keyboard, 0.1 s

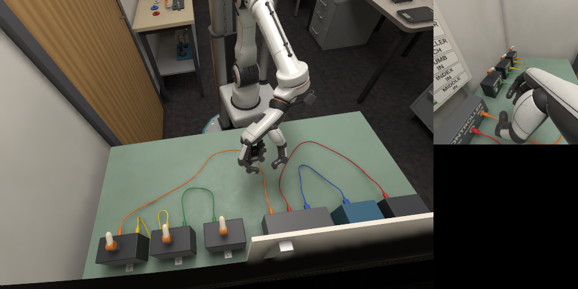R 99 599 298, 15 75 -64, -98 1 -21, 22, tips 24 36 155, 24 97 157, 9 62 105, -14 57 94, -30 55 85. Base. Camera 748, -8 82 56, 100 9 0

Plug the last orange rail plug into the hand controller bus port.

> d1 r1 w1 x1
